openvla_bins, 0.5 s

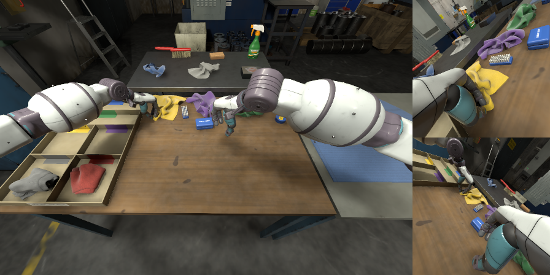R 66 -43 615, 0 64 77, -50 -67 55, 48, tips 21 24 153, 30 92 154, 6 92 155. L -300 -122 864, 1 64 77, -55 65 -53, 0, tips 22 -51 151, 30 -70 153, 6 -67 151. Base. Head 0 50. Camera 1409, 0 -64 -77

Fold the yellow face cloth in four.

121 124 133 128 128 128 103 128 128 128 128 128 128 128 128 128 128 122 120 128 128 128 0 128 126 128 128 131 128 128 130 128 128 128 128 128 128
